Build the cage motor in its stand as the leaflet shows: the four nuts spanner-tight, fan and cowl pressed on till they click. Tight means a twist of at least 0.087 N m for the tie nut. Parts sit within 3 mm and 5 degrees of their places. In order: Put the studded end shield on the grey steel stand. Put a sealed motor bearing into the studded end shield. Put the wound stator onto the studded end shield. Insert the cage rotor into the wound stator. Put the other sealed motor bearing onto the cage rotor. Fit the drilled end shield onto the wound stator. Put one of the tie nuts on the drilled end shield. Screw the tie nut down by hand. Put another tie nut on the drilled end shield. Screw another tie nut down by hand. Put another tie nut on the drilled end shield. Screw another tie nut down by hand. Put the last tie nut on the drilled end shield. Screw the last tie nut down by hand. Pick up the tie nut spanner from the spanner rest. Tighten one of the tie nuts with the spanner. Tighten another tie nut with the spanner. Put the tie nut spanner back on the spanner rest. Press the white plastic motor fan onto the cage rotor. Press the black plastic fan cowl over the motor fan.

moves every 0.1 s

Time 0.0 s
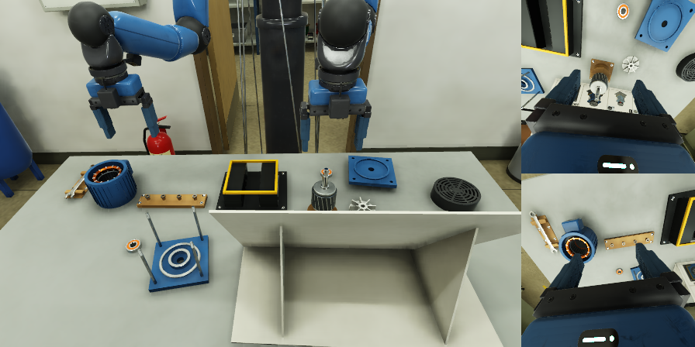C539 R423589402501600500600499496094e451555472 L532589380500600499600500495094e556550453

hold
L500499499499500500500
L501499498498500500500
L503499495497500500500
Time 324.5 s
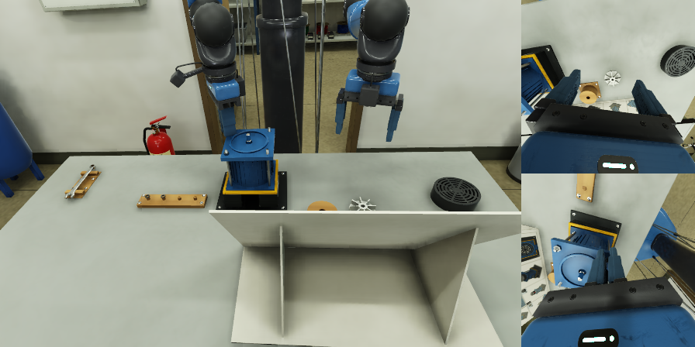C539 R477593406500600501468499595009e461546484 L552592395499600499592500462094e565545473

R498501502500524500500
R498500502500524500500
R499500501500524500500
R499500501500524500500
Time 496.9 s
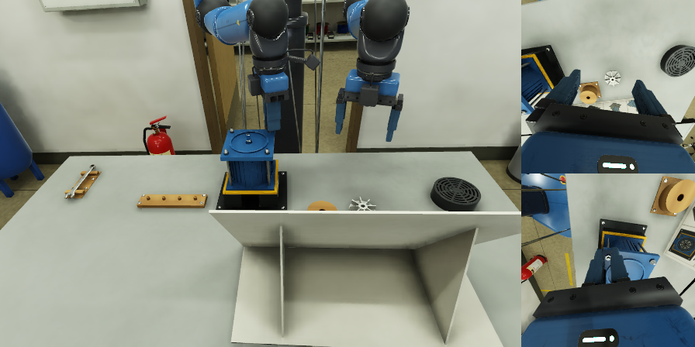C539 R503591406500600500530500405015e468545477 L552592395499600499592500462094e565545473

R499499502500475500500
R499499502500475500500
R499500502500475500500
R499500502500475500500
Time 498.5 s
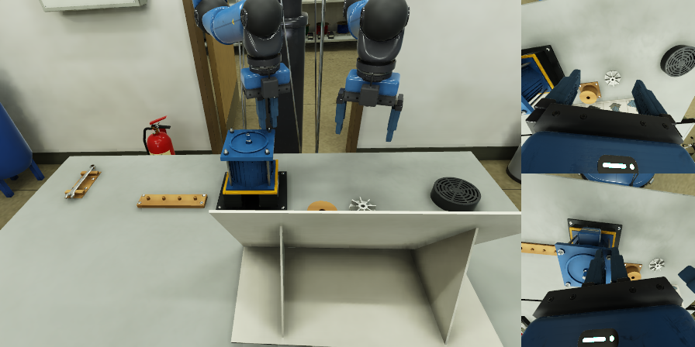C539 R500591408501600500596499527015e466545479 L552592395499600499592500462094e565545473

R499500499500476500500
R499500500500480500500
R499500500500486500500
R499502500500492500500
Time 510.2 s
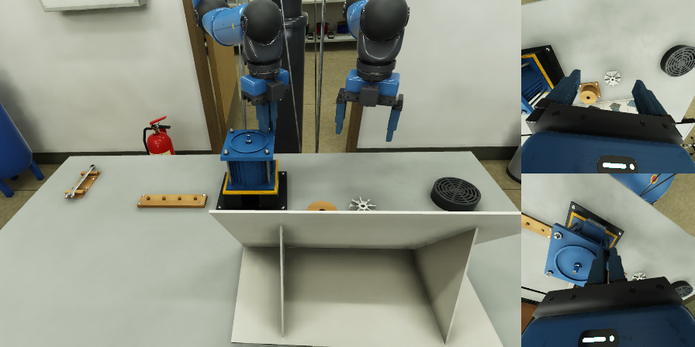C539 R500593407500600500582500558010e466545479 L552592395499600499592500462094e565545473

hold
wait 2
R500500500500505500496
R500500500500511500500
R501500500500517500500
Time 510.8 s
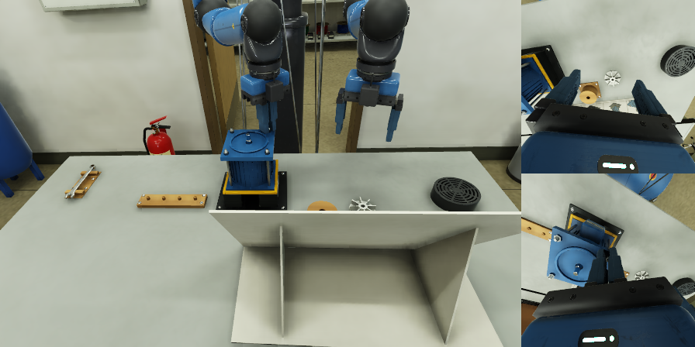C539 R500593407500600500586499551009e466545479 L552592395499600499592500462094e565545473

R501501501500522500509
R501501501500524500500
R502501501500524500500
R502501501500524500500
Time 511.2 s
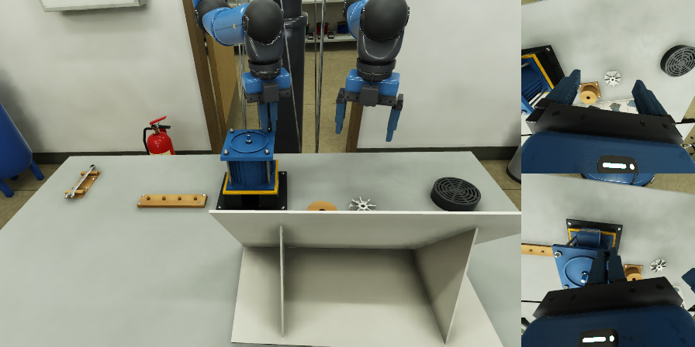C539 R501593408500600500598500518010e466545479 L552592395499600499592500462094e565545473

R502501501500524500509
R502500501500524500500
R502500501500523500500
R502500501500523499500
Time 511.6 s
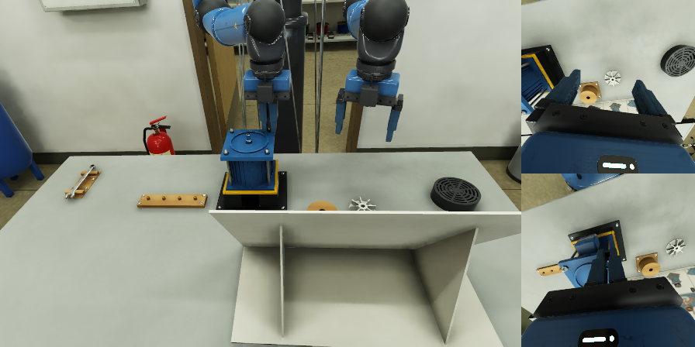C539 R501593408500600499598500481010e467545479 L552592395499600499592500462094e565545473

R502500501500524499500
R502500501501524500500
R502500500501524500500
R502500500500524500500
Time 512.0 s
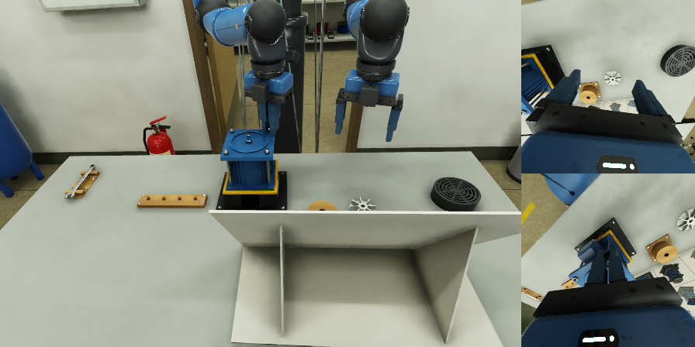C539 R502593407500600500585500447010e467545478 L552592395499600499592500462094e565545473

R502500499500523500500
R502500498500523499500
R502501498500524499500
R502501498500524500500
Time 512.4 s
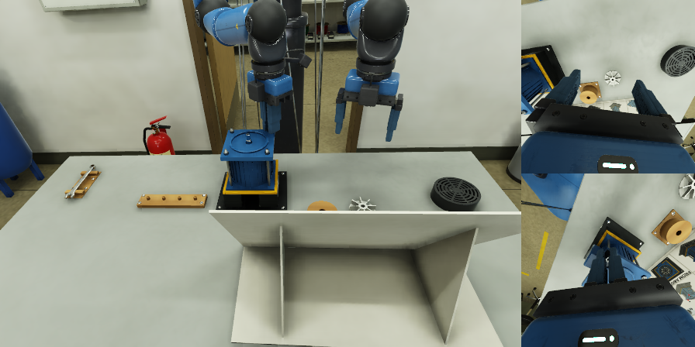C539 R502593407500600500560500420010e467545478 L552592395499600499592500462094e565545473

R502500498500524500500
R502500498499524500500
R502500498499523500500
R502500498500523499500
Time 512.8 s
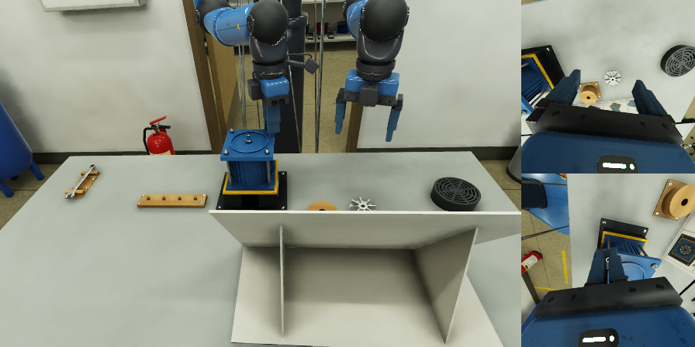C539 R503593406500600500531500405010e468545477 L552592395499600499592500462094e565545473

R501500498500524499500
R501500498499524500500
R501500498499524500500
R501500498500523500500
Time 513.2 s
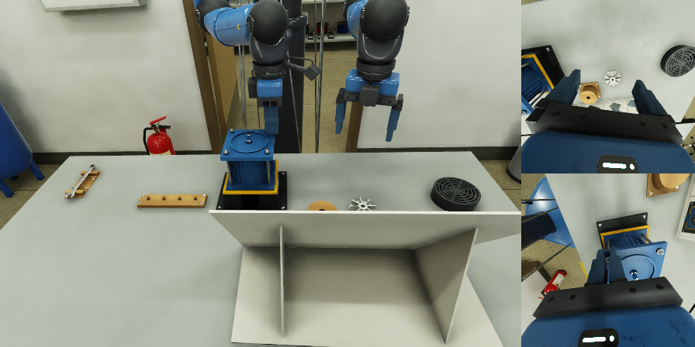C539 R503593406500600499490499400010e468545477 L552592395499600499592500462094e565545473

R501500498500523499500
R501500498500524499500
R500500498500524500500
R500500497500524500500
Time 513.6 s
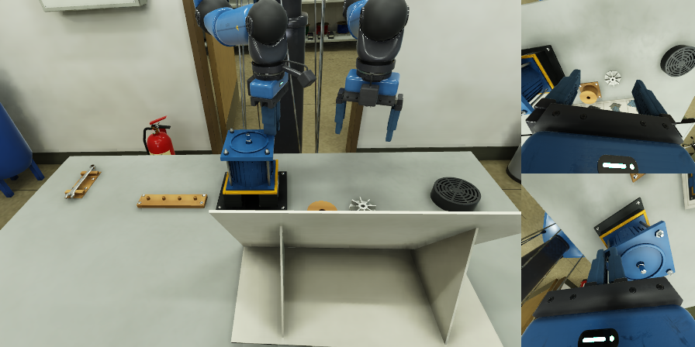C539 R502593405500600500455500411010e468545476 L552592395499600499592500462094e565545473

R500500497499524500500
R500500497499524500500
R501500497499523500500
R501500497500518500500
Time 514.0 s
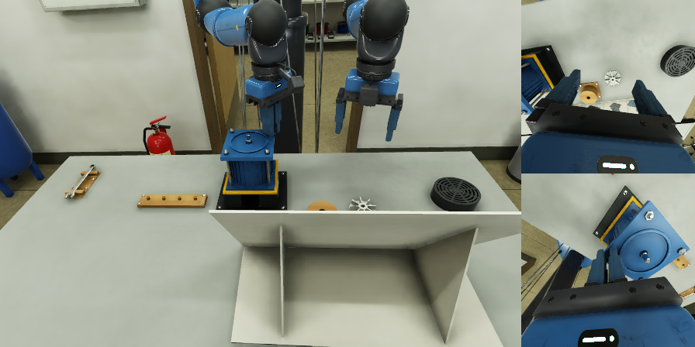C539 R502593404499600500429499430010e468545476 L552592395499600499592500462094e565545473

R501499497500513500500
R501499498499507499500
hold
hold
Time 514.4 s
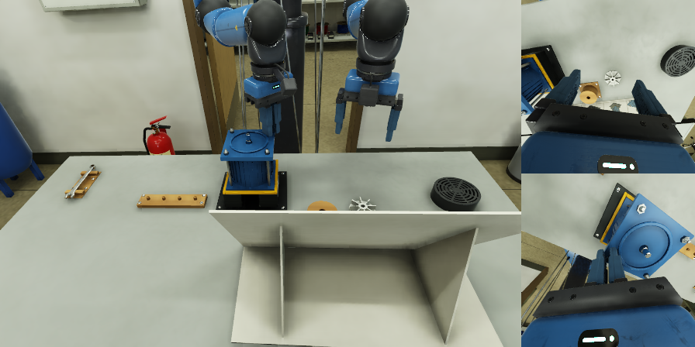C539 R502593404499600500418500443010e468545476 L552592395499600499592500462094e565545473

R501499498500500500514
R501499498500500500505
hold
hold
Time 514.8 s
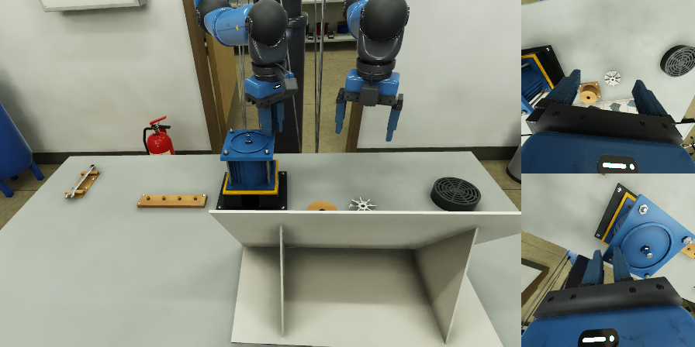C539 R503593404500600501418500443023e468544475 L552592395499600499592500462094e565545473

R499500497499499500497
hold
R499500500
R499498501
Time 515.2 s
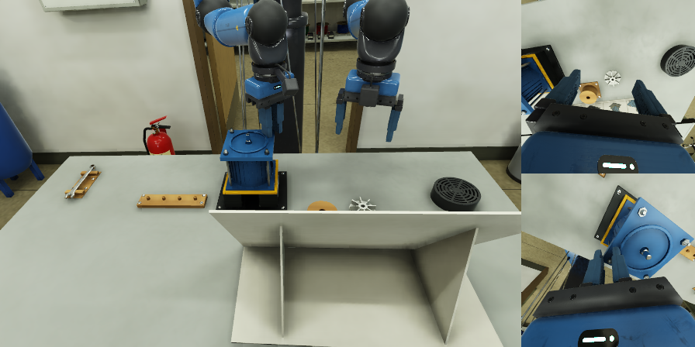C539 R503593403500600500418500442018e468544475 L552592395499600499592500462094e565545473

R498495500500500501497
R497493500500498501500
R498493500499496500500
R499497501500492500500
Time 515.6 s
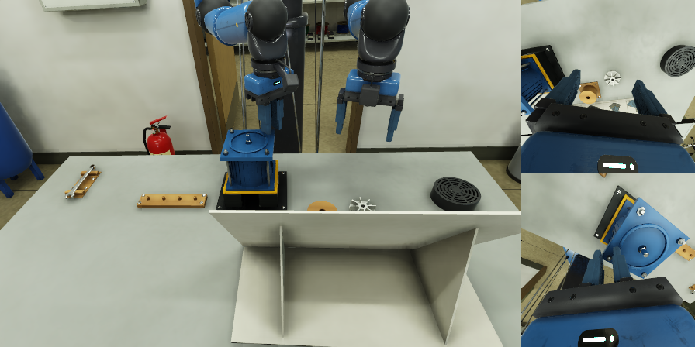C539 R502591404500600499420499440019e468544475 L552592395499600499592500462094e565545473

R500499501500488500500
R501500501500483500497
R502500502500477500500
R502500502500475500500
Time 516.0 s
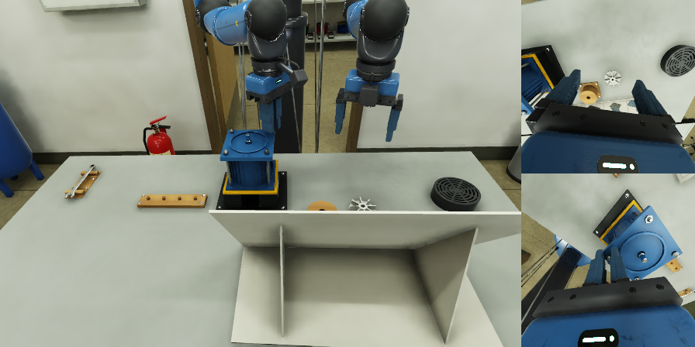C539 R502591404500600499439499421014e468544476 L552592395499600499592500462094e565545473

R501499501500475500500
R500499501500475500500
R500499502500475500500
R501500503500475500500
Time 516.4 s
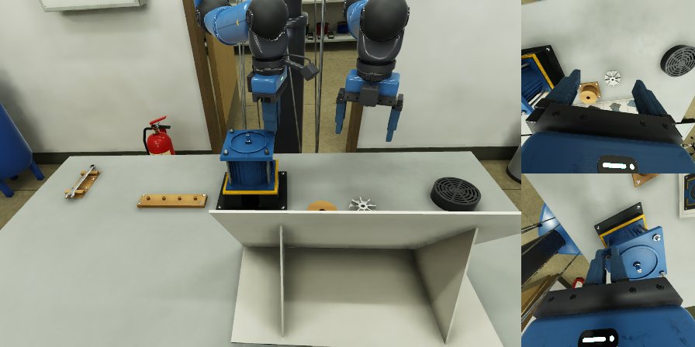C539 R503591405500600499473499404014e468545476 L552592395499600499592500462094e565545473

R501500502500475500500
R501500502500476500500
R501499502500476500500
R500499501500475500500
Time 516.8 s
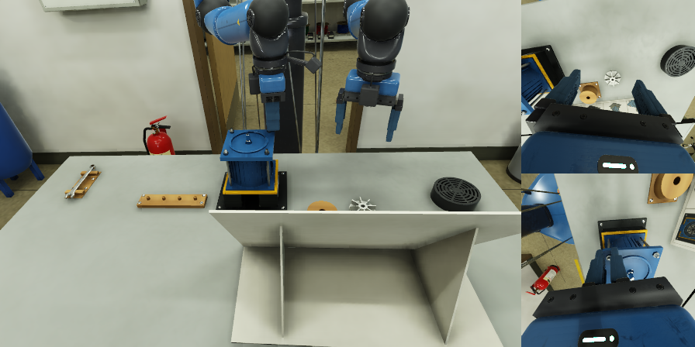C539 R503591406500600499506499400014e468545477 L552592395499600499592500462094e565545473

R499500501500475500500
R499500501500475500500
R499499501500475500500
R499499502500475500500
